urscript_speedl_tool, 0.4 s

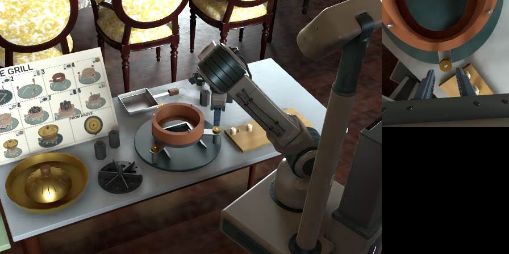R 122 1141 1443, 0 100 0, 10 0 99, 38. Base. Camera 1259, 2 63 77, 100 -3 0

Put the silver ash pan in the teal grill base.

speedl(in_tool([0.018, 0.023, -0.065, 0.02, 0.01, -0.73]), a=5)
rq_move(168)
set_base([0.000, 0.000, 0.000])
